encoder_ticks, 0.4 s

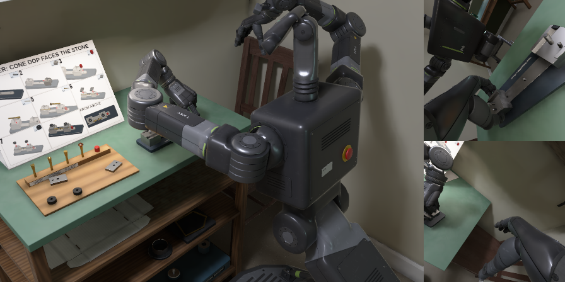R joints 133 59 -79 117 -88 98 -122, 431 -236 253, 0 0 -100, 100 0 0, 96, tips 15 -12 123, 21 106 124, 4 106 125, -13 107 122, -28 104 102. L joints 104 12 -93 59 135 -102 -136, 498 3 41, 0 -36 -93, 100 -2 0, 42, tips 16 -18 124, 24 -75 125, 6 -75 125, -10 -43 56, -22 -42 51. Torso joints 182. Camera -457 897 810, 57 -61 -55, -72 -69 2
3562,2716,1148,3378,1048,3163,660,96,15,-12,123,21,106,124,4,106,125,-13,107,122,-28,104,102,3230,2180,986,2721,3589,892,496,42,16,-18,124,24,-75,125,6,-75,125,-10,-43,56,-22,-42,51,182

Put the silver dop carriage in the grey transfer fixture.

3563,2716,1148,3377,1048,3164,660,96,15,-12,123,21,106,124,4,106,125,-13,107,122,-28,104,102,3242,2261,970,2775,3594,878,469,27,18,-50,115,22,-58,121,5,-58,120,-10,-44,55,-22,-42,51,182
